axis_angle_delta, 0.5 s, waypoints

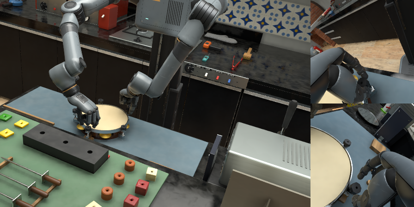R 602 -120 90, -1 3 -100, 7 100 3, 20, tips 16 21 123, 26 71 125, 6 44 75, -13 40 66. L 382 -28 72, -2 -2 -100, 72 69 -3, 7, tips 17 -30 123, 25 -62 124, 6 -45 64, -14 -43 56. Base. Camera 1590 373 815, -85 -20 -48, -30 94 14

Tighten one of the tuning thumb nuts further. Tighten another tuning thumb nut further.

right position: 0.0 0.1 -1.5; rotation: -0.01 0.01 -1.00 4.0; gripper: 1.6; thumb: 0.1 0.4 0.0; index: 0.0 -0.4 0.0; middle: 0.0 -0.1 0.0; ring: 0.0 0.0 -0.1
left position: 0.2 -0.5 0.2; rotation: -0.07 -0.06 1.00 7.1; gripper: 1.0; thumb: 0.0 0.2 0.0; index: 0.0 -0.1 0.0; middle: 0.0 0.0 0.0; ring: 0.0 0.0 0.0
base: 0.0 0.0 0.0
